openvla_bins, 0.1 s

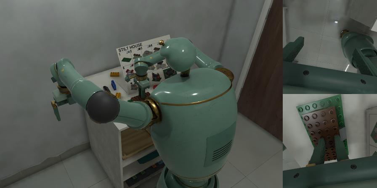R 2 4 1430, 1 80 60, -51 -51 69, 22. L -291 77 988, -2 79 61, 83 -33 46, 110. Base. Camera 926, 2 -79 -61

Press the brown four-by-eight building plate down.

126 114 121 122 128 131 52 128 128 129 128 128 128 255 128 128 128
